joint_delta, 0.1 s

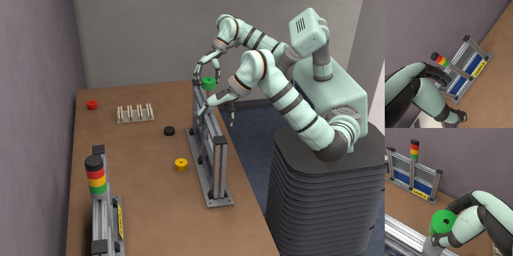R joints 115 66 -57 115 112 -92 117, 499 -47 382, 1 45 -90, 100 0 1, 42, tips 13 11 104, 18 65 105, 3 66 105. L joints 114 80 -49 82 130 -123 63, 557 331 464, 1 6 -100, -99 14 0, 59, tips 10 -4 104, 18 -76 105, 4 -75 105. Torso joints 149. Base. Camera 793 1277 1142, -14 -80 -58, -98 18 0

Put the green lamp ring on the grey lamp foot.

R468502493532458523512485t501517497i500489498m500492499 L500500500500500500500499t500501500i500501500m500500500 B500500500
